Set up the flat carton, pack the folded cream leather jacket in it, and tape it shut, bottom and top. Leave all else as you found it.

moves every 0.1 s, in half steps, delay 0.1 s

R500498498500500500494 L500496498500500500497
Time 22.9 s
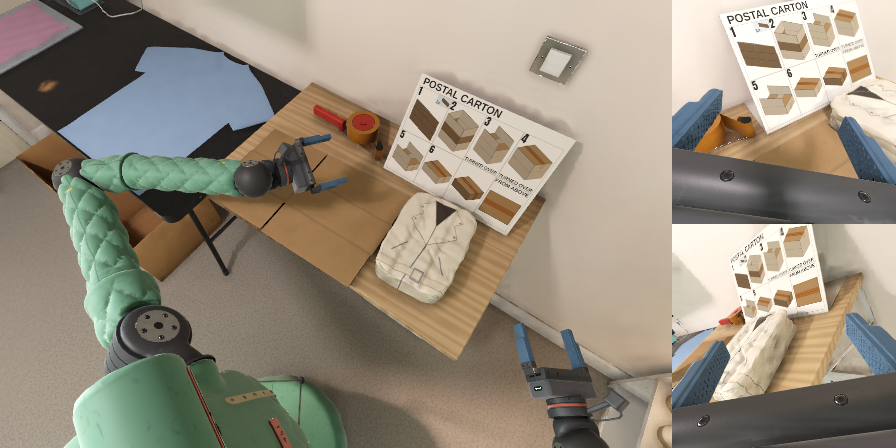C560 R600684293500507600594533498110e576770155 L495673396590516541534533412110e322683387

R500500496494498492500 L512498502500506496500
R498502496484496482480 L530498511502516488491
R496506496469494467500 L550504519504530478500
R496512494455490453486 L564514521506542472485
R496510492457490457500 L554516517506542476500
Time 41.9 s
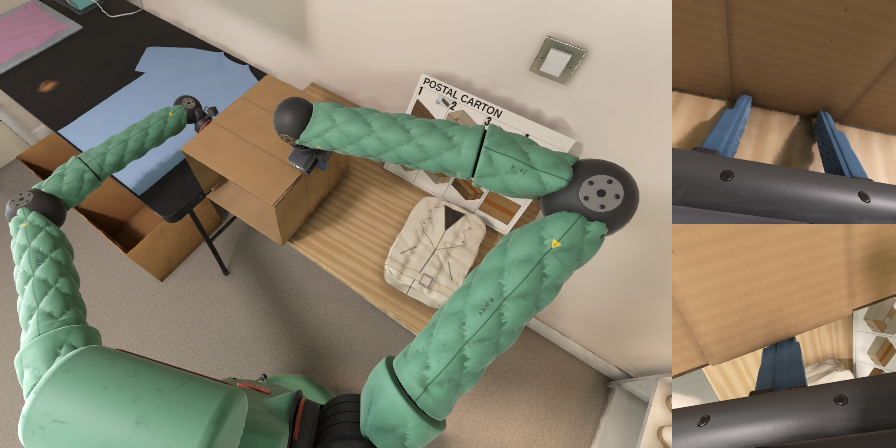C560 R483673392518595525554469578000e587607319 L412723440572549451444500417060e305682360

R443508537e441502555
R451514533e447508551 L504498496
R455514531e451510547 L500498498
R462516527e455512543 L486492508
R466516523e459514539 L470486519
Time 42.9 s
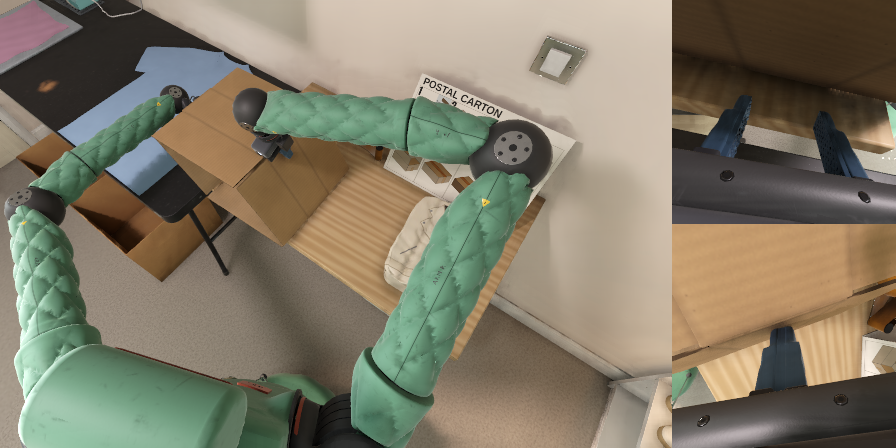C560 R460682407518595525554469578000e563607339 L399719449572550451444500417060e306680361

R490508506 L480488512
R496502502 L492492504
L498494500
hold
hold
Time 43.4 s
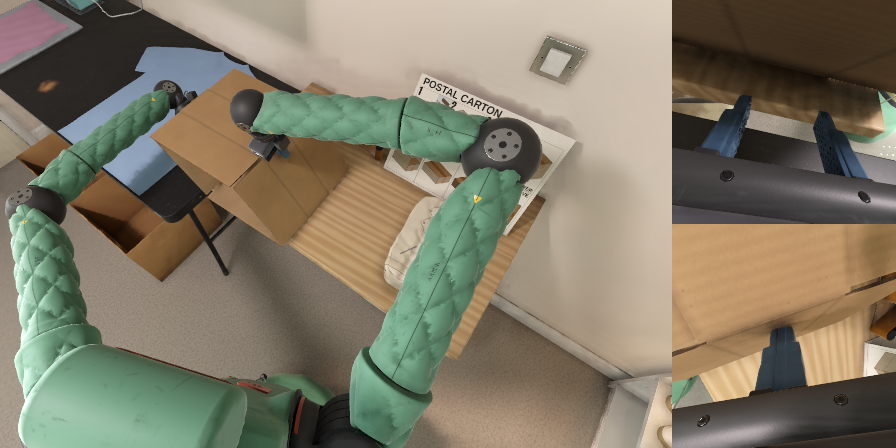C560 R459684409518595525554469578000e561608340 L396718451572550451444500417060e306679361

hold
hold
R502498496 L504496498
R504498496
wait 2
R502498498
hold
R506492494 L506486496510502490510
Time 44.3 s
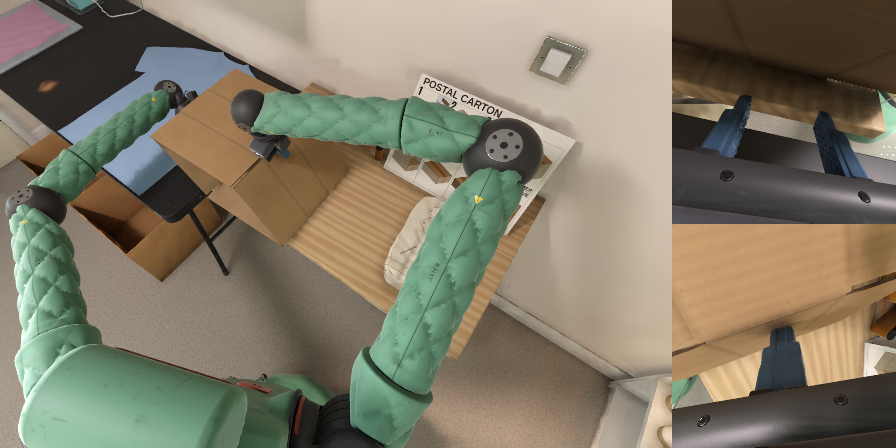C560 R459684408518595526554469578000e562608340 L397718451572550451443500417060e306679361

R516484488 L512466494528504474500
R528474478 L516450494541504465520e480518486
R539470471 L518446492545504461500e478522482
R549472465 L520444492545504459510e484532486
R553476463 L518446492543506459500e488536486
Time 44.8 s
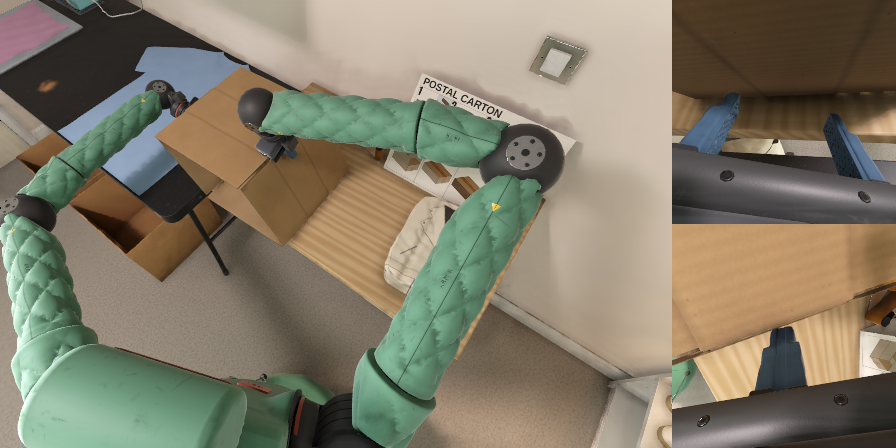C560 R466679403518595526554469578000e568606336 L400707450583542463446540426089e300682357

R553482465 L518448492543506459510e494536492
R553486465 L518446492543506459500
R551490465 L518448490545504459510
R543492469 L518458486543504459500
R528506478506504512500e542522479 L522474482533504469500
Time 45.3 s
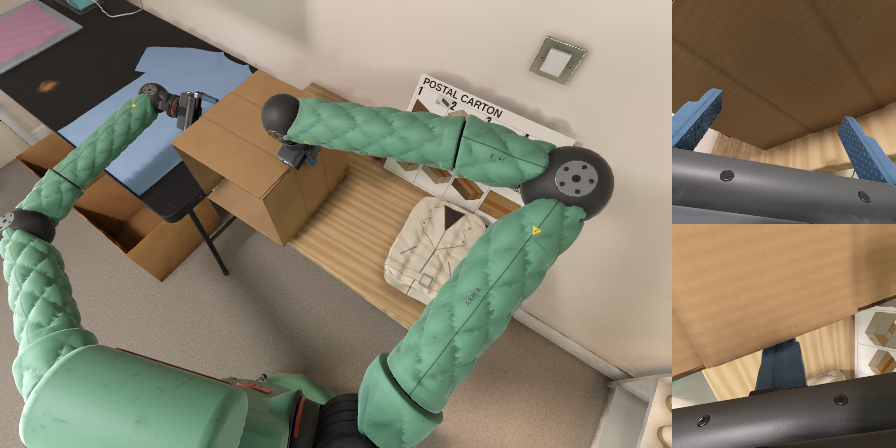C560 R479675394518595526554469578000e581607325 L405694448594521472467583456110e295691352

R516530490515510534500e566552473 L528494480514502484500
R510548498523514548500e585580467 L532508479
R508552500527514554500e587594463 L534516477500500500500
R504552500529514555500e581598461 L526516480
R500550502529514555500e573600461 L516512484
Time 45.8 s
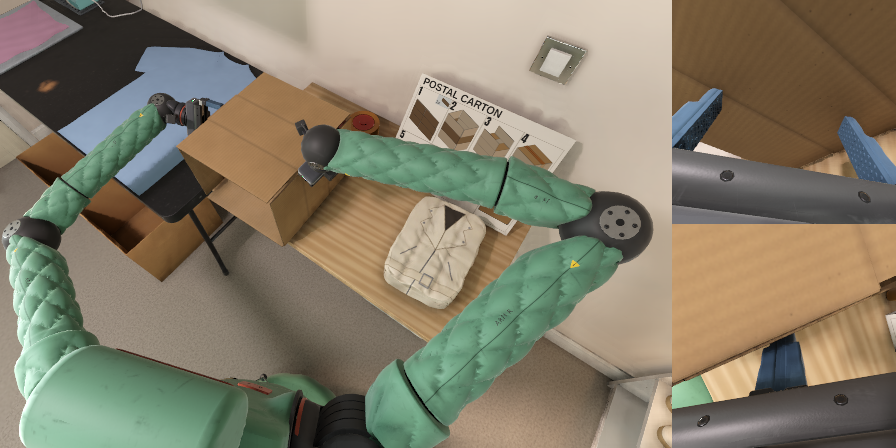C560 R483685393487590543571479567000e600621315 L412695443595514473476591465110e294697350

R498552502527514556500e567606461 L510508490
R500554502529514557500 L506502494
R500540502523510542500 L506498494
R494516502510504520500 L508498492
R490502502 L508496492
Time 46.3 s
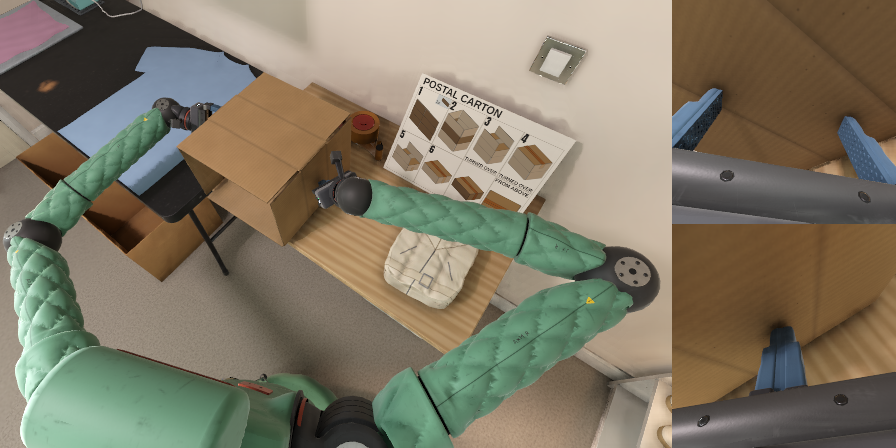C560 R483698394458565564583500555000e618648303 L415697441595515473476591465110e294699350

R488500504 L510498490
R490500504 L512498490
hold
R492500506502498502500 L514498490
hold
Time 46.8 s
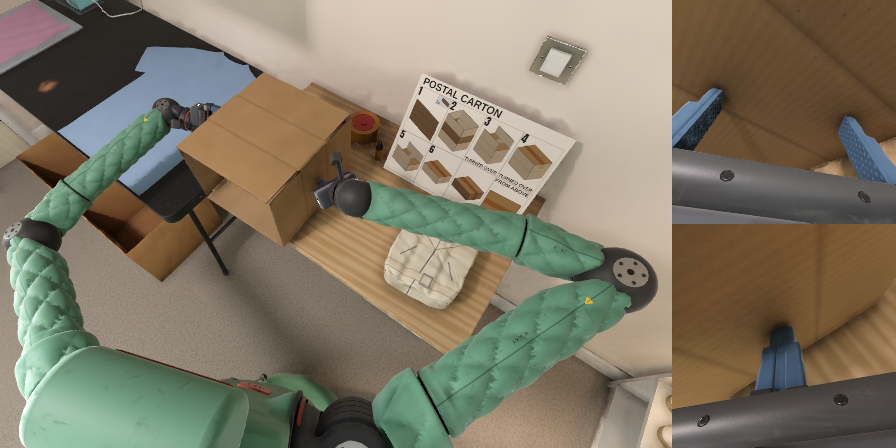C560 R482698394458565564584500555000e618648304 L415697441595515473476591465110e294699350

hold
R492490504500500500500 L514488490
R492480504 L514478490
R492470506e490482512 L514468490496502502500
R492466506 L512466488492500506500
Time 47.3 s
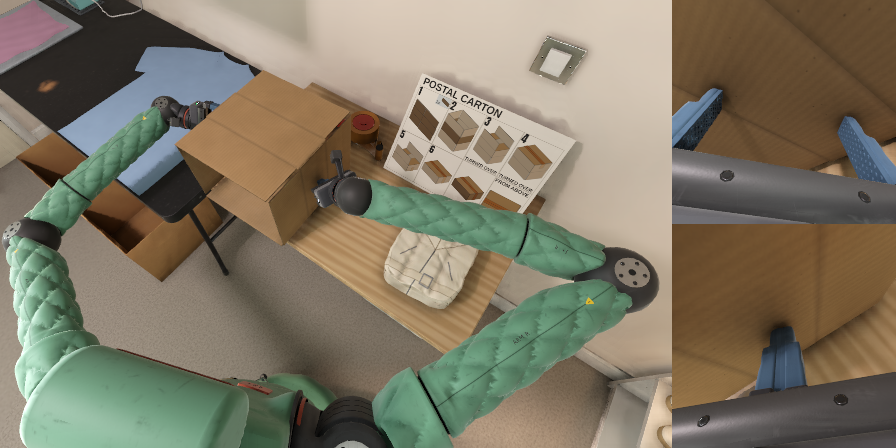C560 R482695394458565564584500555000e618647303 L415694441595515473476590465110e294698350

R494458508502496502500 L510460484486494512500e500464508
R496452512502490502500 L506452480480490516500
R500450518502486500500 L504450472474486518500
R504452524502482500500 L501454466470480519500
R504456528502478500500e496490504 L499456462470476519500
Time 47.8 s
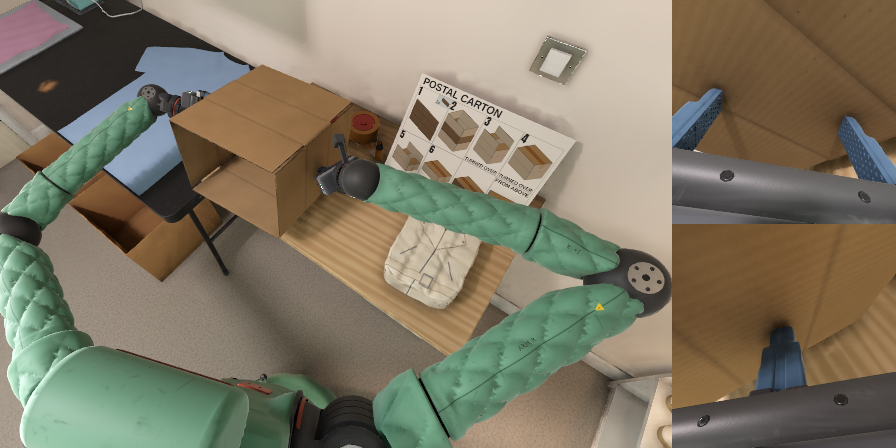C560 R484683397453565560578500562000e618642300 L412682437595524480469576443110e287685346

R503456532502476502500e492490510 L497460460470474519500
R501460532502474502500 L499464458468474519500
R501466534502474502500 L499466456466474517500
R497472534502474502500 L501472456466476515500
R495474534502474502500 L503478456466474515500
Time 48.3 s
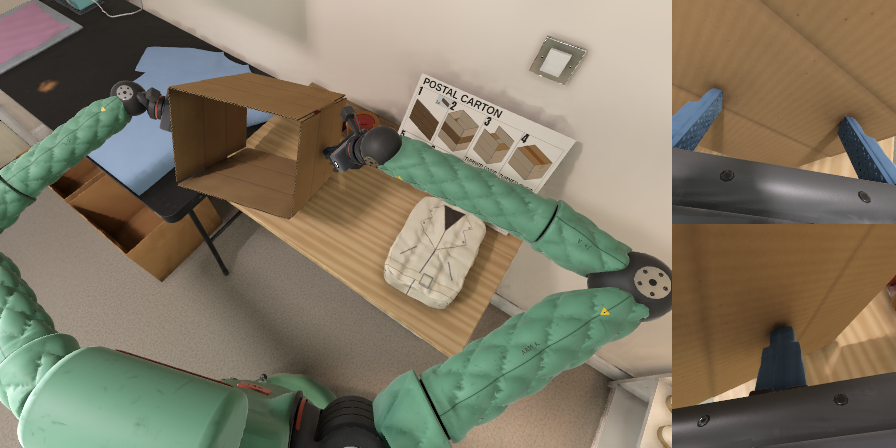C560 R487674404442565549565500576000e619641299 L409674429594535494475553419110e278674337

R493480532500474502500 L505482456464474513500e484456478
R491484530502474502500 L507486454464476511500
R489488532502474502500 L507488454464476511500
R487494530502474500500 L511494456464476509500
R485500530502474500500 L511500456464476505500
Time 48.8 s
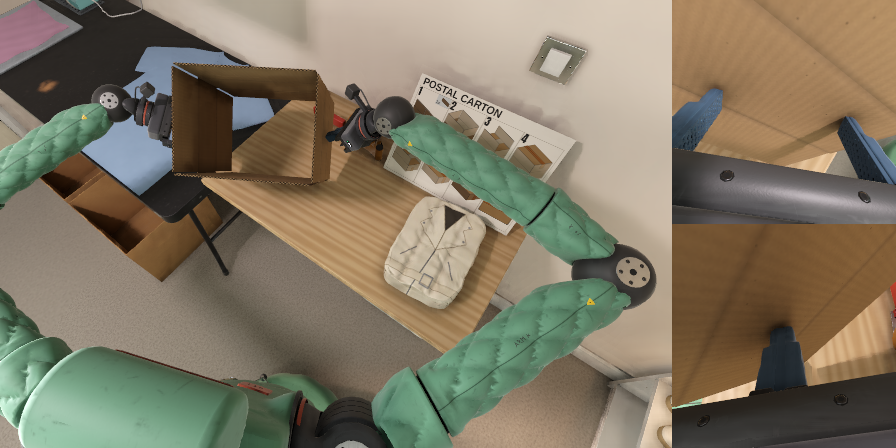C560 R488670413432565535545500589000e616646305 L406671418589545503493520402110e271662327

R483504530500474502500e471522554 L513504456464478503500
R481508530500474502500e469520553 L515508456462478503500
R482512528500474502500 L517512458462478501500
R480520526500472502500 L517518458462478499500
R476524526502474502500 L519522458464478497500e498490494
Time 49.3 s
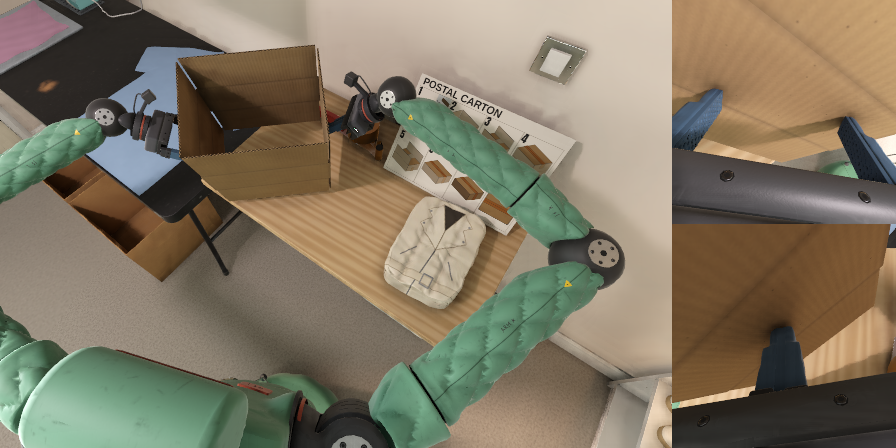C560 R488673422426565518524500597000e611651315 L406673408587549506515485402110e267658320

R476530524502476502500 L519526462466480497500
R478530518500478502500 L521530468472482496500
R478530512500482502500 L518530476478486496500
R480528506500488502500 L516526482486492498500
R482522500 L514522490492496498500
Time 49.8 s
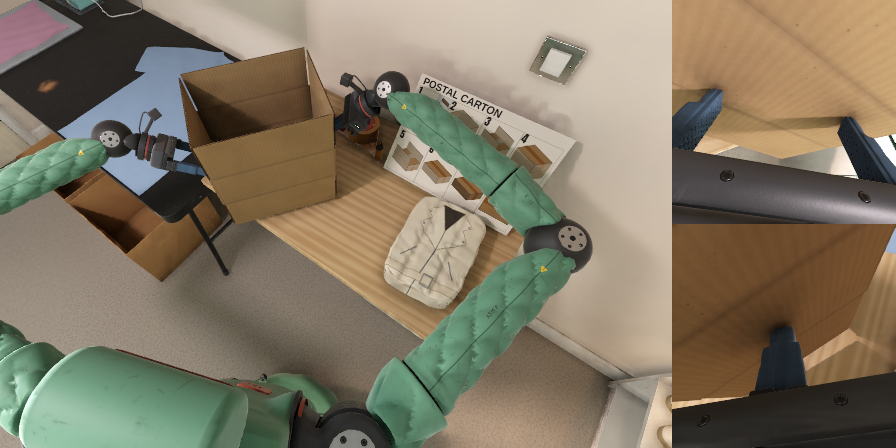C560 R485681428424565505507500600000e605658325 L408681400587548507529460413110e264657314

R484518496500496502500 L514518496
R486508494 L514510498
hold
hold
hold
R514496502 L498498494
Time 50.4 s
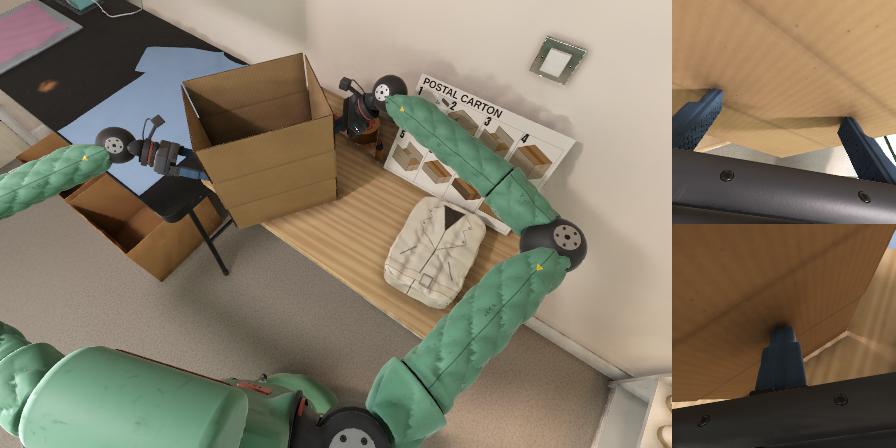C560 R485684429424565504505500600000e604660326 L408684399587548507530457415110e263659314

R540488511500502502500e502502498 L482498490
R548462511494522492500 L472496488
R536434503486540482514 L472488488502500500497
R526416496482550476507 L478472488508500504500
R522414494482554476508 L488458490512500510497
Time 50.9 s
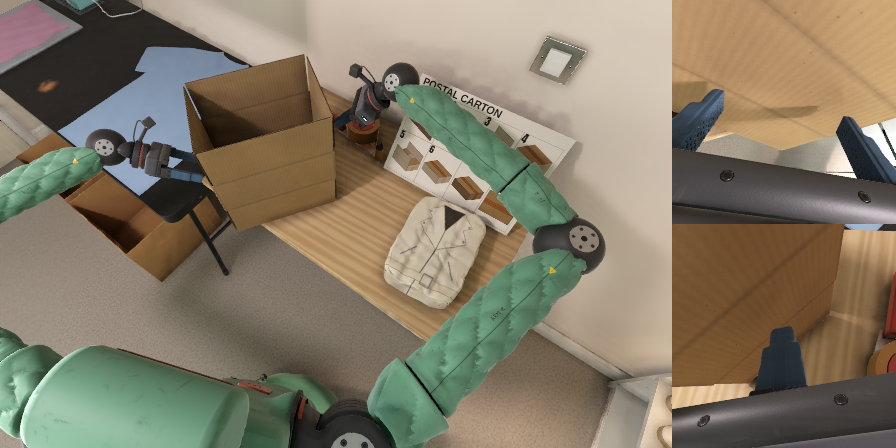C560 R494675431432572513525506597000e606652322 L403683397587548508530459414107e260660309

R522412492482556476500e476396488 L496448492514502512500e506470506
R526416492482554476500 L504444494516502512496
R526410492480556474503 L504440494518502512500
R522412490480554474515 L504440494518500512497
R510414486482552474500e442404505 L504442494516500512500
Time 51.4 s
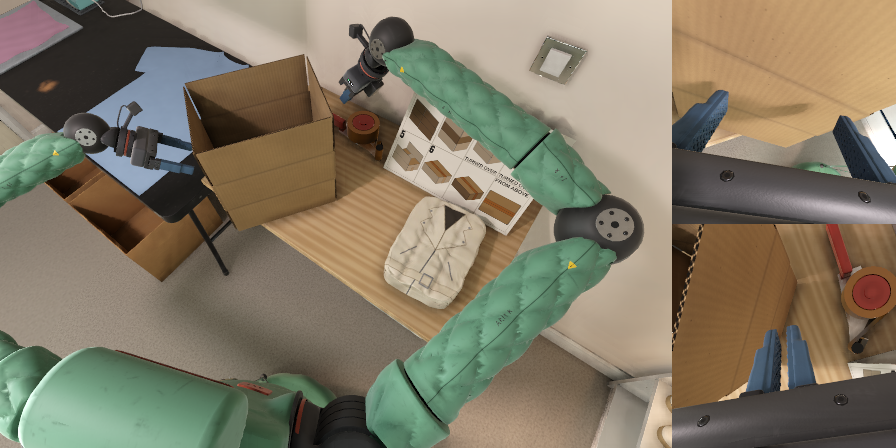C560 R500652429462588527571509569018e601625317 L402669395582556514533475409097e260654307

R496418480482552476540e432404509 L504440494516502512496
R462432471484546480540e422412517 L504438494516502512500
R429450465488536482540 L504440494516502512497
R405478462494520488540 L504440494516500512500
R405502464498506496528 L504446496516500512500e514468510
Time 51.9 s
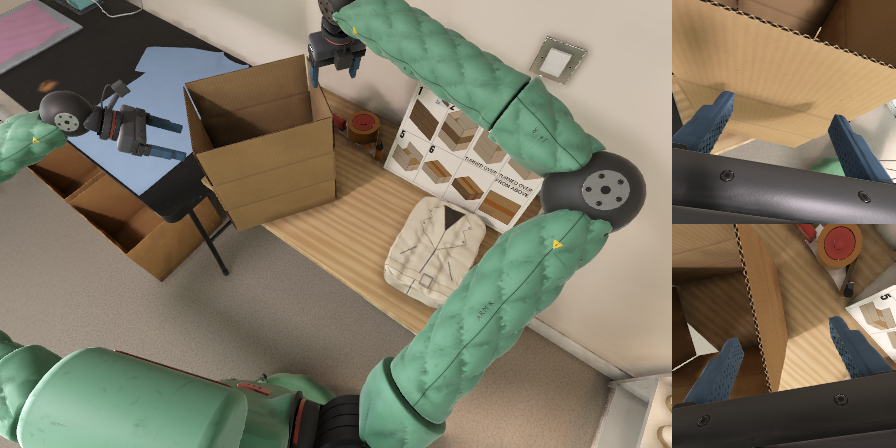C560 R489635423491596525594500534092e584600317 L402653394575562522533493406090e262646308

R444506475 L506466496e510478508
R482502490 L506484496
hold
hold
R500496496
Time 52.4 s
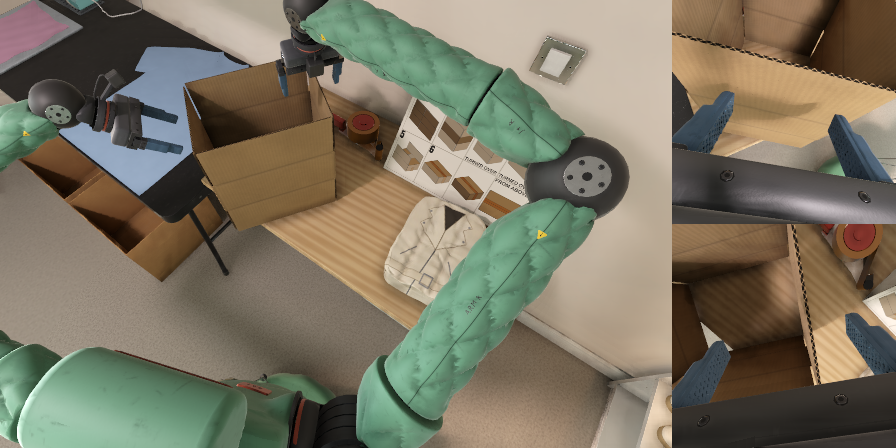C560 R479636419492597524594500533110e577596320 L403648394572564525534500406090e264642308

hold
hold
R502496496 L502496496
hold
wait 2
R496530496 L516494500
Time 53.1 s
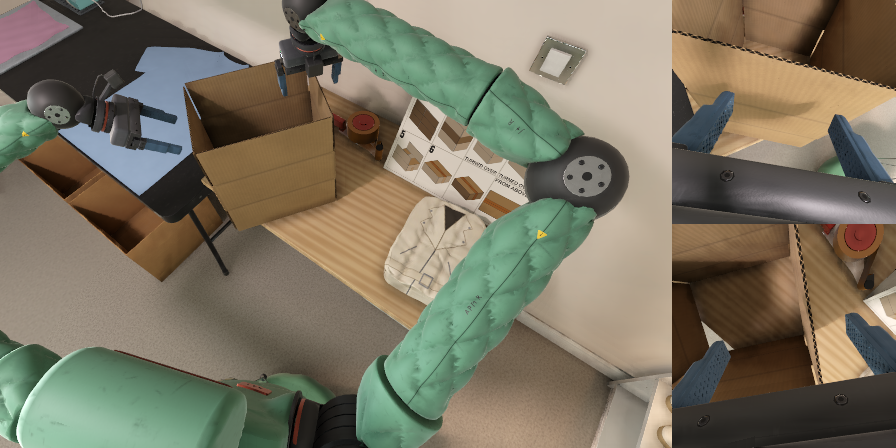C560 R479636419492597524594500534110e577596320 L403648394572564525534500406090e264642308

R486558492500498500500e496518520 L532492505502498500500
R466542485e482506522 L548494511
R442510477e466492523 L560496515
R430504471e458488525 L564506519
R432512471e460494527 L564516521500500500500
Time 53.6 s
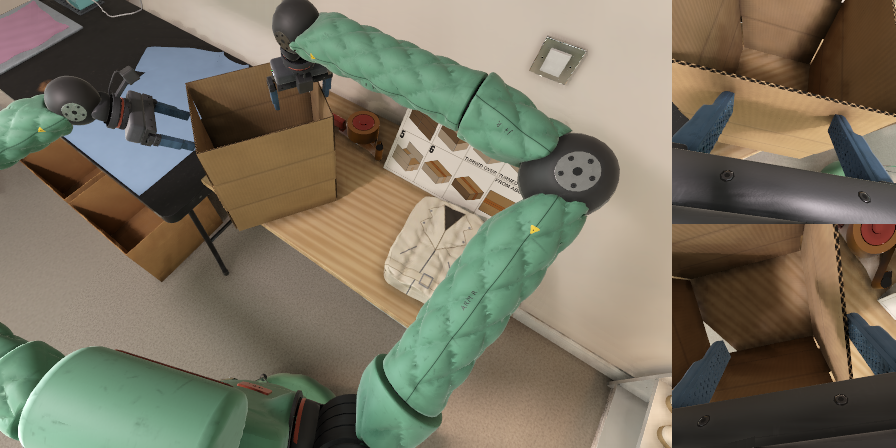C560 R471644416491597524594500534110e574596323 L412647396572564526534500406090e269637315

R440522475e466500527 L560526519
R446532477e468504527 L558532517
R458534481e474506526 L548538513
R466534483 L536540511
R472534486 L526542506
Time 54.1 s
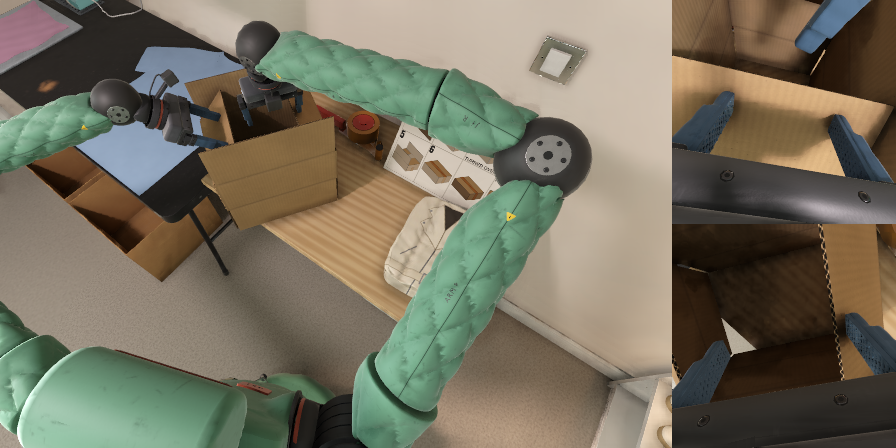C560 R456651410492597525594499534110e566594327 L426655402572564526534500406090e278633326

R478534490 L520544504
R482538492 L514542502
R486542492 L508534500e508510514
R490542492 L504522498e508504510
R494538494 L502512498
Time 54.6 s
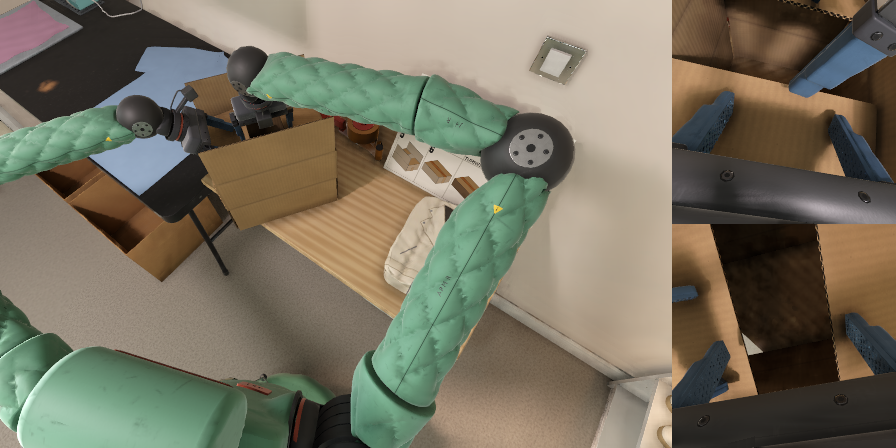C560 R450662408492597525594499534110e563596331 L431665403572564526534500406090e280635330

R498528496
R500516498 L498496498500498502472
L482458502498492506500
L464418509496486510460
L460402521496482512460e508454486
